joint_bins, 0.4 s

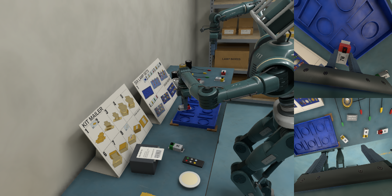R joints -21 135 35 111 -49 82 -140, 384 -259 1102, 0 0 -100, 0 -100 0, 110. L joints 80 33 -83 92 -99 92 -90, 491 134 887, 0 0 -100, -51 86 0, 32. Torso joints 358. Base. Camera 178 1319 1605, 37 -80 -47, -92 -37 -10

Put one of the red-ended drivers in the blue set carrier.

128 128 128 128 128 128 128 255 127 120 124 129 126 124 79 61 128 128 128 128
